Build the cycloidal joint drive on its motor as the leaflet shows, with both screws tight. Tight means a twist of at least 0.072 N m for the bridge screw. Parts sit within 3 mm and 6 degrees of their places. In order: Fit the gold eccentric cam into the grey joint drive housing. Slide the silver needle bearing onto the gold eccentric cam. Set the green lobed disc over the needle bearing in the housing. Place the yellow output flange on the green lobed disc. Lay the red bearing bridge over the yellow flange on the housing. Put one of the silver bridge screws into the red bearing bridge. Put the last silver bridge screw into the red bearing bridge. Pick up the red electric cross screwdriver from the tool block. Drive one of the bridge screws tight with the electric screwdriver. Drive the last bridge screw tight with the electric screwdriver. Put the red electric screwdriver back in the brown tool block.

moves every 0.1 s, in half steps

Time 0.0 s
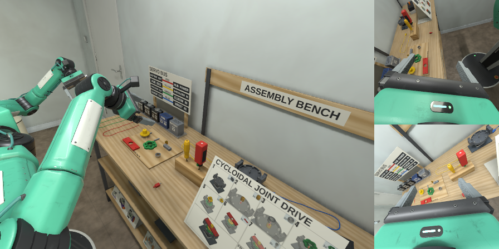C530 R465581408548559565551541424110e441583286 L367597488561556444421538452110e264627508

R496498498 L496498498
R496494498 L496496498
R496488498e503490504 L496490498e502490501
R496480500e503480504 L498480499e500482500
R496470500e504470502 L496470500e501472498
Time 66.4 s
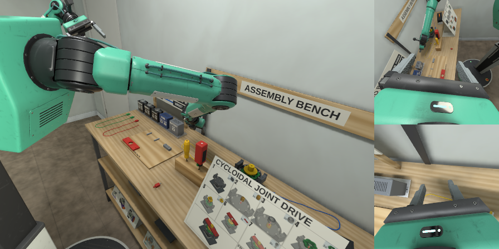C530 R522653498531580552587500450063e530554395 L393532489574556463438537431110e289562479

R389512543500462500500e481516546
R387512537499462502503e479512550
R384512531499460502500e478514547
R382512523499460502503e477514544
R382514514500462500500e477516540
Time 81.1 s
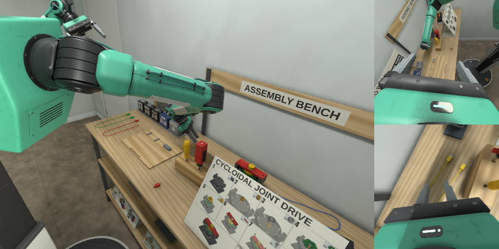C530 R517654473560578485477500403037e522564407 L393532489574556463438537431110e289562479

R395518547501478498500
R393520538499478497500
R392520536499476497497
R393524531501478498500
R399524528501480498500
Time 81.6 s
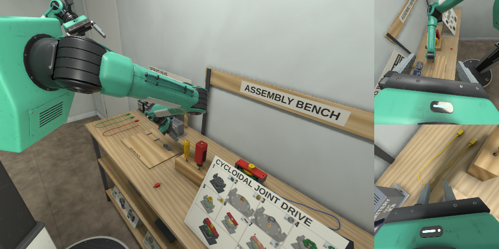C530 R492659482563577497495500400034e510573420 L393532489574556463438537431110e289562479

R410522520501482498500e449526545
R428520514500484500500
R448520507500488500500
R469516503500492500500
R485510498
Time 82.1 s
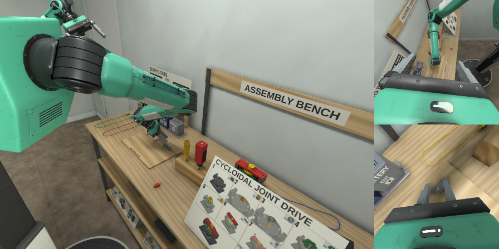C530 R475665486564577505508500400034e501578428 L393532489574556463438538431110e289562479

R494504499
hold
hold
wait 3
R500498496
hold
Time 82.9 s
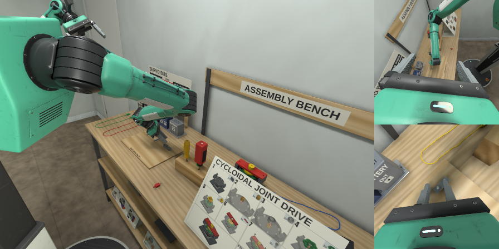C530 R475666486564577505508500400034e500578428 L393532489574556463438538431110e289562479

hold
hold
R501506498500500500492
R501514498500500500482
R501522498
R503526499
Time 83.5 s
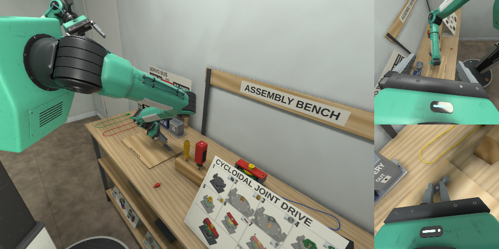C530 R475669486564577505508500400016e499580428 L393532489574556463438538431110e289562479

R501522498
R499512497
hold
R498500499
R498498499500500500483
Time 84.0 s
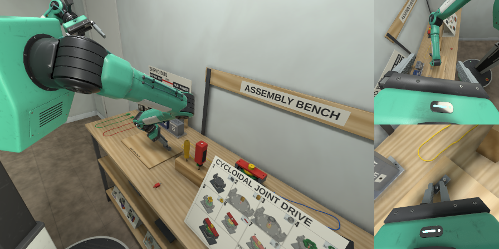C530 R475672486564577505508500400016e498581428 L393532489574556463438538431110e289562479

hold
hold
hold
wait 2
R501492498
R501486498
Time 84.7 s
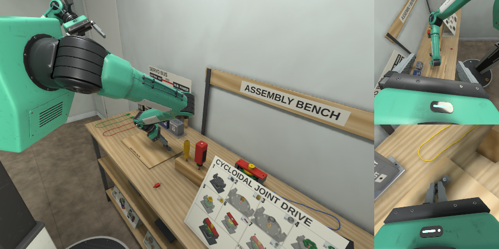C530 R475672486564577505508500400008e498581428 L393532489574556463438538431110e289562479

R499474497
R505464496
R538456489501506498500
R574454480501512498500
R596458469500516500500e556460463
